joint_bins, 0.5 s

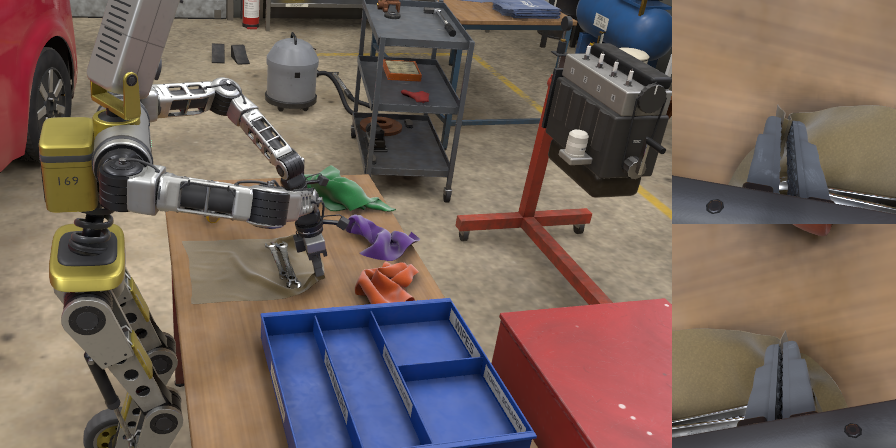R joints 87 19 -113 83 77 -61 70, 515 -74 46, 23 0 -97, 0 -100 0, 2. L joints 86 28 -111 87 75 -61 65, 517 129 44, 23 0 -97, 0 -100 0, 7. Torso joints 432. Base. Camera 86 -1706 1130, 24 84 -49, 97 -23 7

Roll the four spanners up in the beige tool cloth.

139 143 105 211 22 116 235 1 134 151 109 211 18 117 227 16 127 128 128 128
